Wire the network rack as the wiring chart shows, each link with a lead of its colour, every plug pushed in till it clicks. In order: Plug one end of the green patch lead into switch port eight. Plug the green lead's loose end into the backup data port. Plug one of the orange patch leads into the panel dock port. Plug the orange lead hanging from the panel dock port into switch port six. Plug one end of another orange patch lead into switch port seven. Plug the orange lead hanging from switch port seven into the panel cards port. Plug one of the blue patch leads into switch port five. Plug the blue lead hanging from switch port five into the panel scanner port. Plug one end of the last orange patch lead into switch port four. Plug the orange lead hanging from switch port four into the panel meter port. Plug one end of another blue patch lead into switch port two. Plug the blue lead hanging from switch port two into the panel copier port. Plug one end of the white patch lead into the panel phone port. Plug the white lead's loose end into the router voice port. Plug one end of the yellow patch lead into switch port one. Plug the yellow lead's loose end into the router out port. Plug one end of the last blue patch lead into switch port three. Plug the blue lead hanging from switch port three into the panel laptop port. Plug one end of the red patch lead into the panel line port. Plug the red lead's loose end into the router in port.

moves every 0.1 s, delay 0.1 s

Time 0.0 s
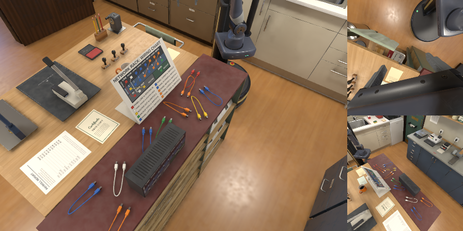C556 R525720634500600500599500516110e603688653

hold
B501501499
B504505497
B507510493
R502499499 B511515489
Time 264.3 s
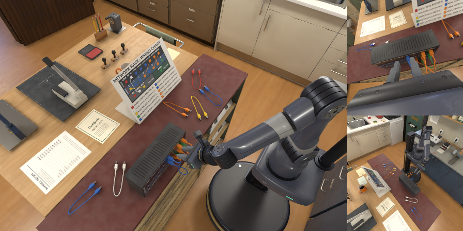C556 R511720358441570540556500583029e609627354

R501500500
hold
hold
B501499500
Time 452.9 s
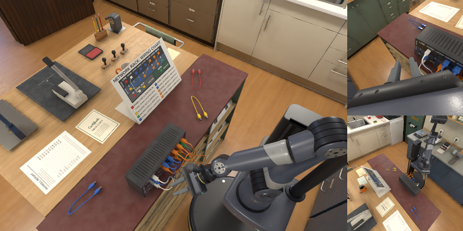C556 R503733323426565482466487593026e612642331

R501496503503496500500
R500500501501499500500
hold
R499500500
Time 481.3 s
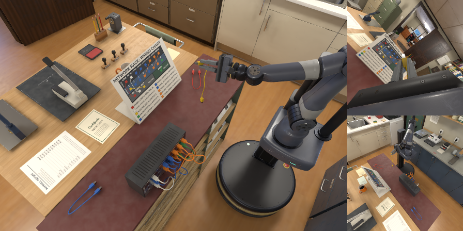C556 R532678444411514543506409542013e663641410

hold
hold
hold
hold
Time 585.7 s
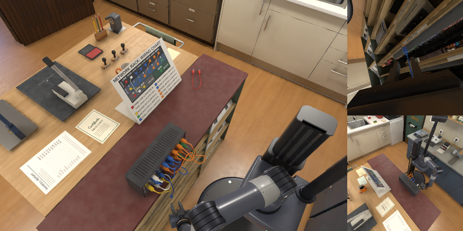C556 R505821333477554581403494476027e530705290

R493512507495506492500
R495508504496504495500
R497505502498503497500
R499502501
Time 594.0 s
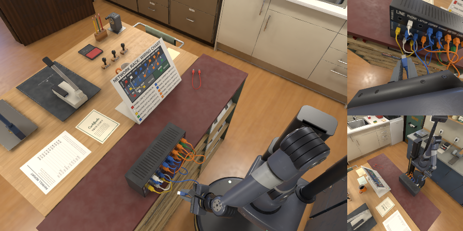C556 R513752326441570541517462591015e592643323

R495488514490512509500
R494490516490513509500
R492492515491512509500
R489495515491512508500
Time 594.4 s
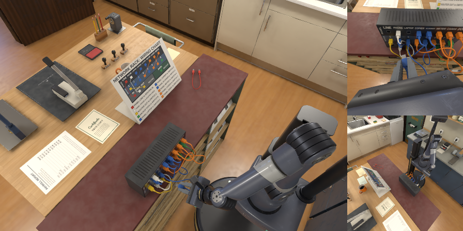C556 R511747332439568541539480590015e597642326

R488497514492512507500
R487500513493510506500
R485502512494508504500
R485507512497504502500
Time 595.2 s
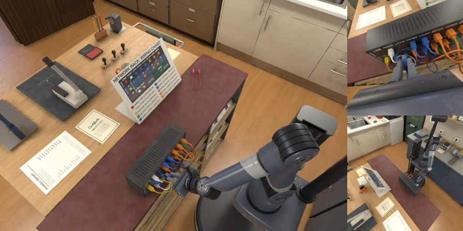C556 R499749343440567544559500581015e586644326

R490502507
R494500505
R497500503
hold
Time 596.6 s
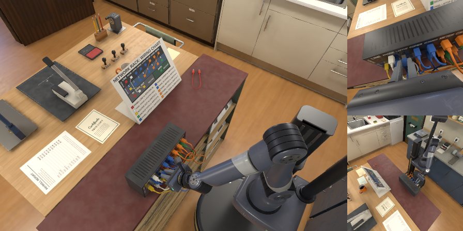C556 R492751347440568541556500583015e580645327

R499500502
R499500501
R499500501
R498500501
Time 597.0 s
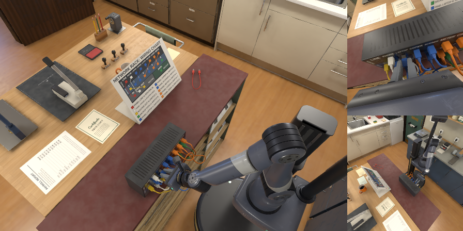C556 R492751348440569541556500583015e580645328

R499501501
R499500501
R499499502
R498499502
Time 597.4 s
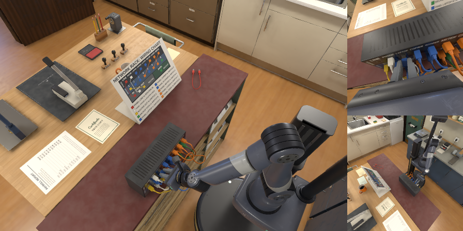C556 R491752348440569541556500583015e579646328

R497500502
R497500502
R498500502
R498500502
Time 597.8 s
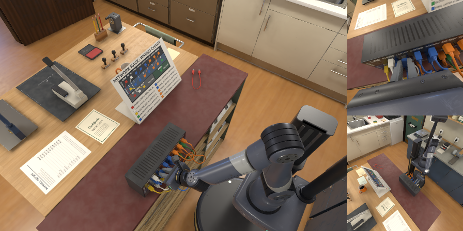C556 R490751348440569541556500583015e579646328

R498500502
R497500502
R497500502
R497500503
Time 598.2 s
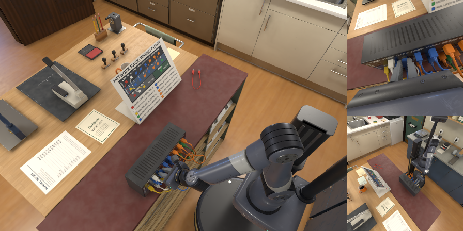C556 R490751349440569541556500583015e579646328

R496500503
R495500503
R495500504
hold
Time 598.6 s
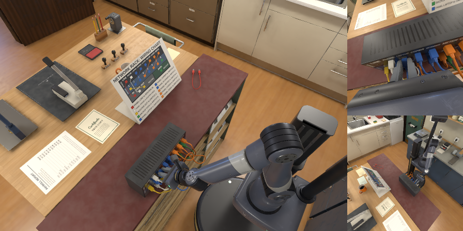C556 R490751349440569541556500583015e578646328

R495501504
R495501503
R495501503
hold
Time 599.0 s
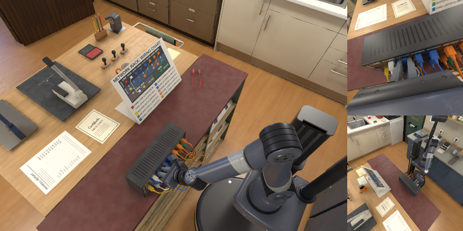C556 R489751350440569541556500583015e578646328

hold
R498501501
R499501500
R501501499
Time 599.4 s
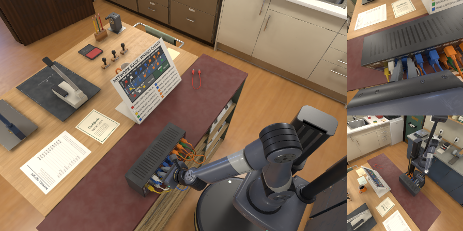C556 R489751350440569541556500583015e578646328

R503500498
hold
R503500498
hold
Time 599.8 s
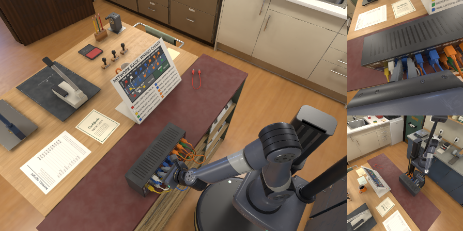C556 R489751350439568541556500583015e578646328

hold
hold
R501499499500500500500
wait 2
R501499499
R501500500
hold
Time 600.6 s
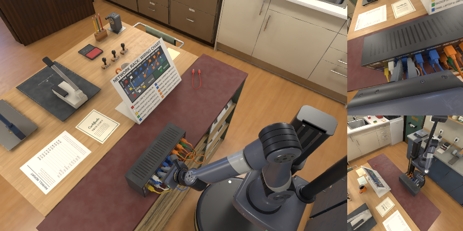C556 R489751350440568541556500583015e578646328

hold
hold
R501500500500500500514
R501500500500500500510
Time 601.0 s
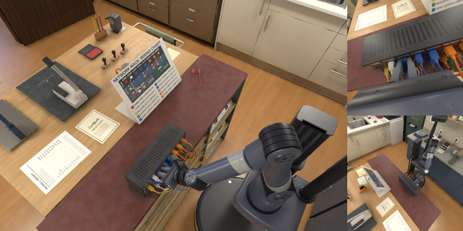C556 R489751350439568541556500583016e578646328

R500499500
hold
hold
hold
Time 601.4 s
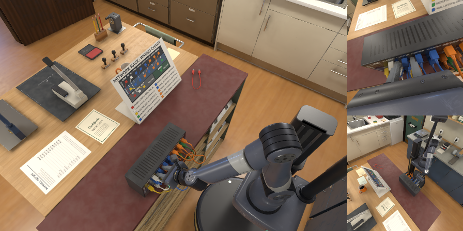C556 R489751350439568541556500583029e578646328

hold
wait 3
R503500498
R505499497
R505496497
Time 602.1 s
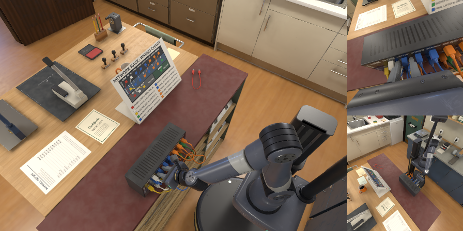C556 R490751349439568541556500583025e578646328

R505494497
R507493495
R510492494
R512489495
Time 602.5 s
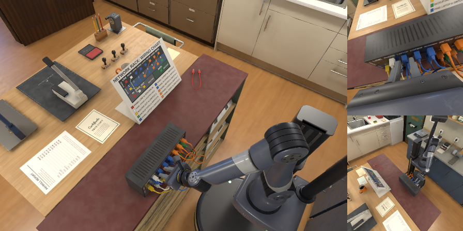C556 R492749347439568541556500583025e582645328

R513487497499501500500
R513483503499503502500
R512478510500504503500
R510475519500505504500
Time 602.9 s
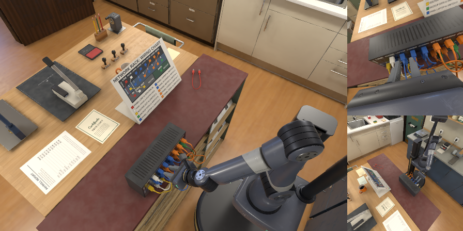C556 R498742347439567542558502581025e591643328

R509474526500507504500
R510476533500508503500
R512481536501508502500
R514488539501509501500
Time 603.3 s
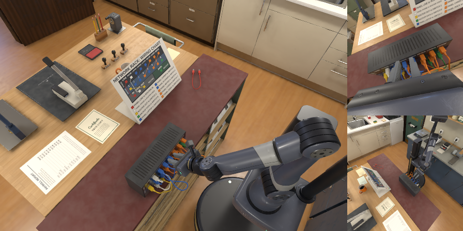C556 R502732360440564548566505575025e601641330

R515494540501510499500
R515497541500511498500
R516499541500511498500
R516500540500510498500
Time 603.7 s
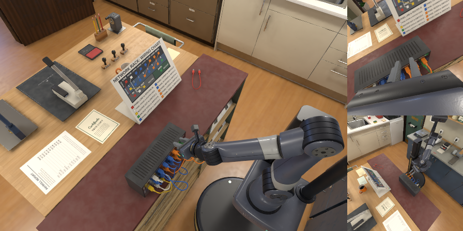C556 R508729377449565557576504565025e605641330

R516499539500510497500
R516498541500510497500
R516498542500510498500
R516499541500510498500
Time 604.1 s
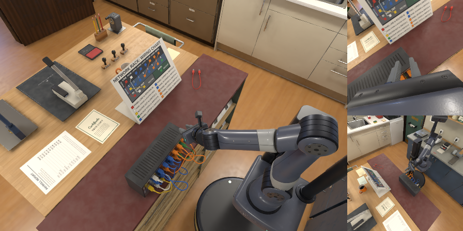C556 R515729395460567563585501553025e603641332

R517501540500510498504
R517501538500510498500
R516501537499509498497
R515499538499509498500
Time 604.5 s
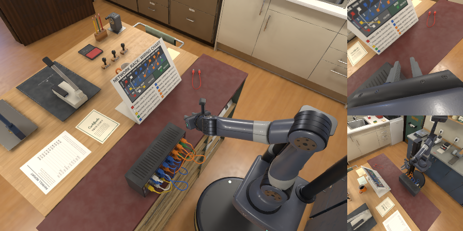C556 R523729412471568567592499540029e599642335

R516498540500509499500
R516500540500508499500
R514503536499507498500
R508503522
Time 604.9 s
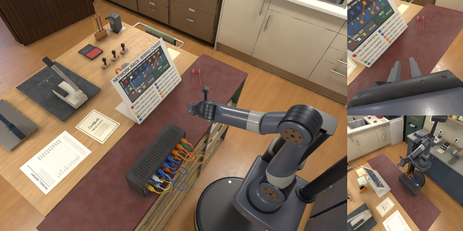C556 R529730429481570569596498529026e595643341

R503500507
hold
hold
hold
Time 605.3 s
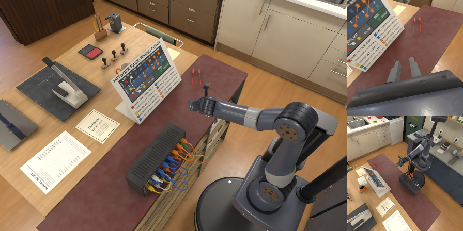C556 R531730433483570569596497526026e593643344

R500500499
R499500498
R499500498
hold
R500500499
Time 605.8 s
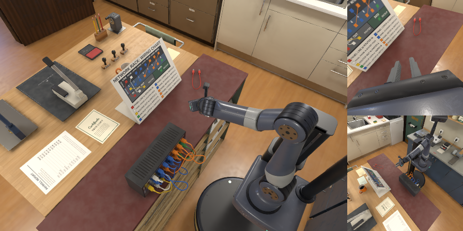C556 R530730433483570569596497526026e593643344

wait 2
R504504516500503500500
R508508532499505499504
R510510540498506499500
R510509539499506499497
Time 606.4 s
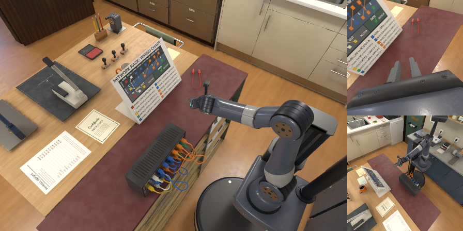C556 R532732439486571569597497523030e590645348

R510509540499505499500
R509509539500505499500
R510508537500504500500
R510508537500504500500
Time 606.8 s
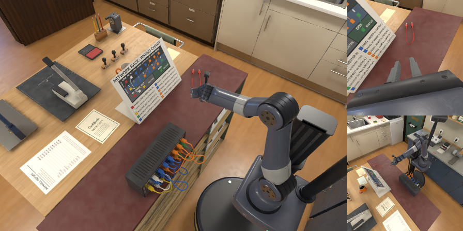C556 R536736457493572569599496515027e584649360

R511507539500504500500
R509507540501503500500
R509506540501503501500
R509507540501503501500
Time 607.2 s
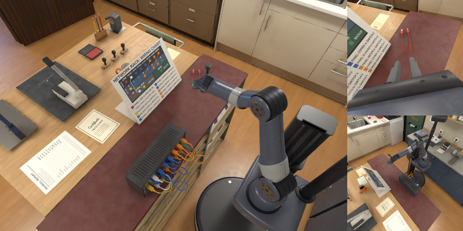C556 R540740474496573569599496510027e582655371

R510508539502502501500
R510509538502502501500
R509511538502502501500
R507513537502501500500
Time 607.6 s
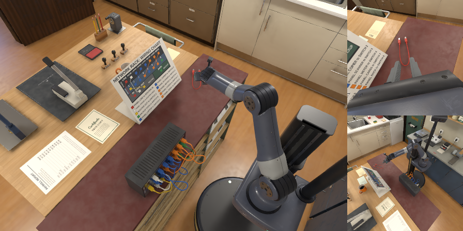C556 R544744492498572570600497506027e580664383

R504515537503500501500
R501516537503500501504
R499517535503500501500
R498518534503499501497
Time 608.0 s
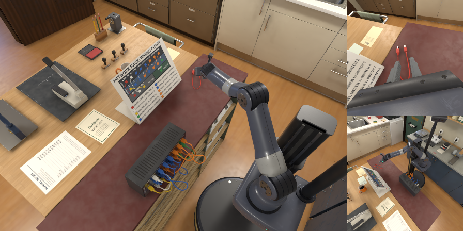C556 R546751508498570572600498505030e579676395

R498518534503499501500
R498518533504499501500
R498519527504499501500
R498519520503499501500
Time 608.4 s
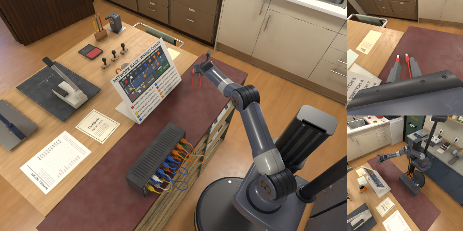C556 R546759524496567574600499506027e577692406

R499516513
R500514507
R501509503
R501504502
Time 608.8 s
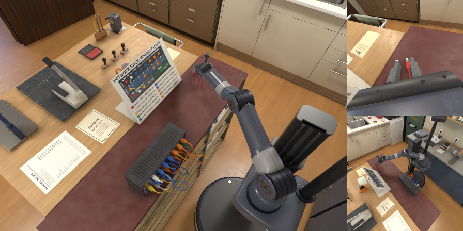C556 R545767530495565576600499507027e577703411

R501501500
hold
hold
hold
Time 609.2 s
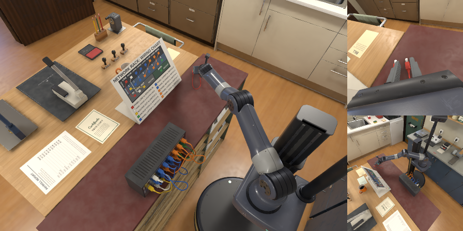C556 R545768531495565576600500507027e577705411

hold
hold
hold
R500498498
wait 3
R501500499
R501502499
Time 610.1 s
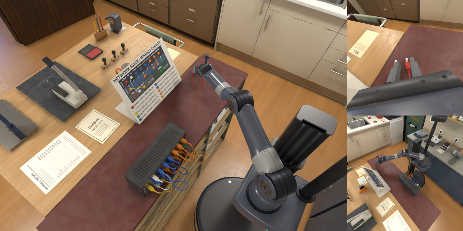C556 R545768531495565576600500507027e577704411

R501503499
R501504499
R501504499
R500504499501500501500
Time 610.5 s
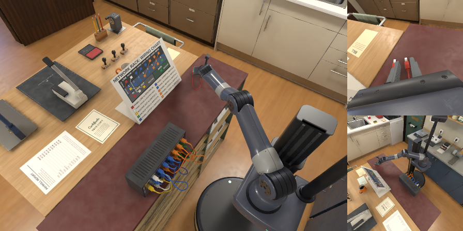C556 R546770531495565576600500507027e577705411

R500504499
R500505499501499500500
R500505499
R500505499
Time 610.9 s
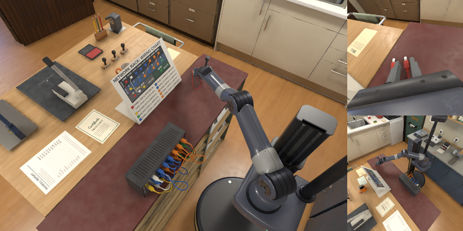C556 R546773531494564576600500507027e577706412

R500504500
R500504500
R501504499
R501503498
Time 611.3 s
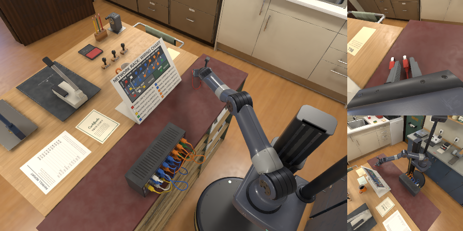C556 R546775532494564576600500507027e577708412

R501502498
hold
R500500499
hold
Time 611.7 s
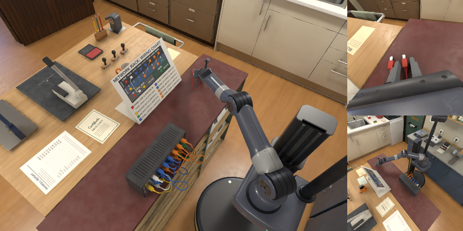C556 R546776532494564576600500507027e577708412

R500499498
hold
R500499499500500500473
R500499499
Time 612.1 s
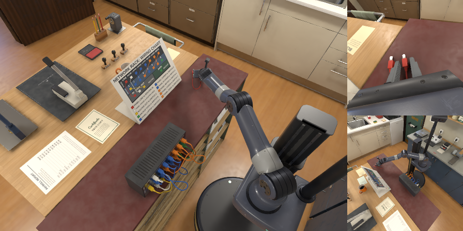C556 R546776531494564576600500507027e577708412

hold
hold
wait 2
R500497499
R500494498
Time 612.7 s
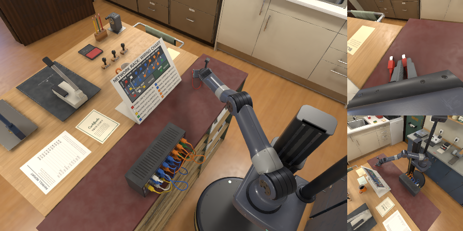C556 R546776532494564576600500507013e577709412

R500490499
R500486499
R501481499
R502477498
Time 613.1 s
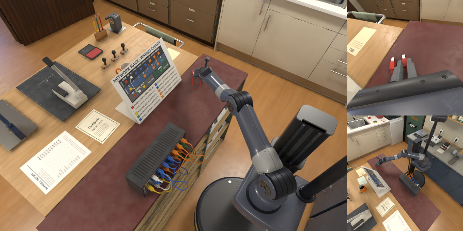C556 R546773532494564576600500507013e577707412

R502475495
R501472493500500499500
R502469491
R503466489499501498500
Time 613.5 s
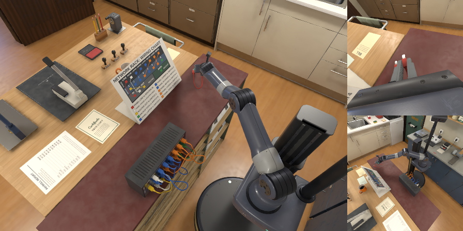C556 R546763530495564576600500507013e578700410

R504463486499501498500
R503463484500501497500
R503461482
R501462480500501498500
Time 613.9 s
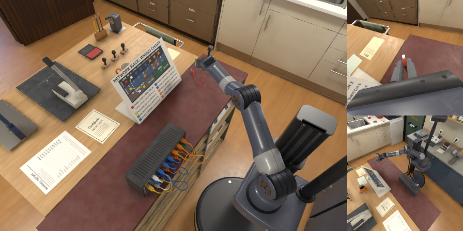C556 R548748525497565576600496506013e579688404

R502462480501501498500
R502462482501500497500
R502463482501500498500
R502464481501501498500
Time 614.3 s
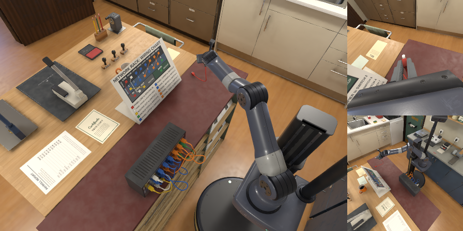C556 R548732517500564577600493506013e580676396

R502464479501501498500
R501465479502500498500
R501464480502500499500
R501463480502500499500
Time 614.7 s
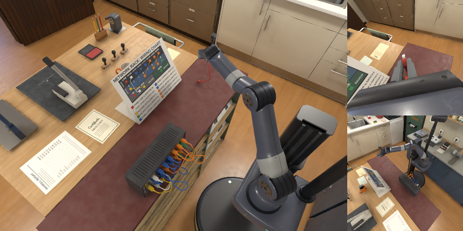C556 R549717509502562578599490505013e582666387

R501463480502501499500
R500463479503501499500
R498464479503500499500
R498465479503500499500
